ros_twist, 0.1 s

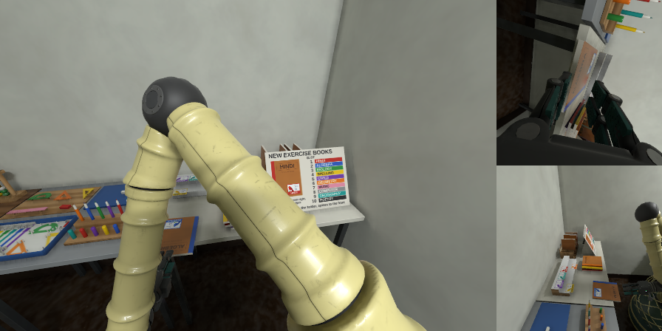R 591 21 41, 88 -35 -32, 30 -12 95, 36. Base. Head -29 28. Camera 130 -44 606, 77 -43 -47, -48 -88 0

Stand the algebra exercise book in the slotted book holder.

twist: {linear: {x: 0.050, y: -0.033, z: -0.077}, angular: {x: -0.12, y: -0.45, z: 0.02}}
gripper: {position: 0.036}
cmd_vel: {linear: {x: 0.000, y: 0.000}, angular: {z: 0.00}}
head: {pan: 0.00, tilt: 0.00}
